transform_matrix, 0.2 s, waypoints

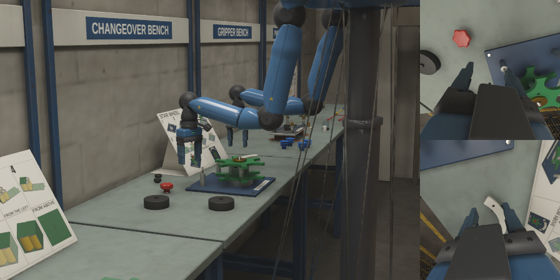R 458 -74 123, 0 0 -100, 98 20 0, 57. L 452 301 122, 0 0 -100, -23 -97 0, 72. Base. Camera -785 2051 571, 54 -82 -17, -84 -55 -1
right matrix: -0.195 0.981 0.000 0.458 0.981 0.195 -0.004 -0.074 -0.004 -0.001 -1.000 0.123; gripper: 0.057
left matrix: 0.974 -0.225 -0.003 0.452 -0.225 -0.974 0.001 0.301 -0.003 0.000 -1.000 0.122; gripper: 0.072
base: 0.000 0.000 0.000

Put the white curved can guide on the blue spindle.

right matrix: -0.195 0.981 -0.001 0.459 0.981 0.195 -0.002 -0.076 -0.001 -0.002 -1.000 0.122
left matrix: 0.974 -0.226 -0.004 0.453 -0.226 -0.974 0.004 0.299 -0.005 -0.003 -1.000 0.122
